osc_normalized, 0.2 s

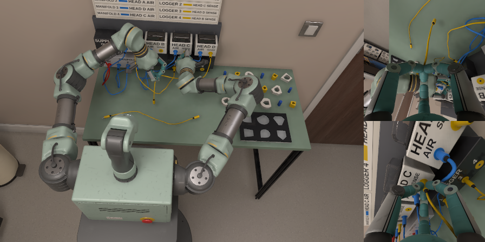R 713 -174 1048, 97 3 -25, -25 8 -96, 5, tips 0 -9 145, 10 6 146, -10 5 146. L 538 -59 1088, 0 -42 -91, 51 78 -37, 0, tips 0 6 134, 7 -5 134, -4 -3 133. Base. Camera -284 -134 2035, 53 -3 -85, 2 -100 5

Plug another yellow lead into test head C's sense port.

[0.000, 0.000, 0.000, 0.000, 0.000, 0.000, 0.90, 0.000, -0.061, 0.030, 0.062, 0.036, 0.049, -0.060, 0.035, 0.051, 0.000, 0.000, 0.000, 0.000, 0.000, 0.000, 0.82, 0.000, 0.000, 0.000, 0.000, 0.000, 0.000, 0.000, 0.000, 0.000, 0.000, 0.000, 0.000]
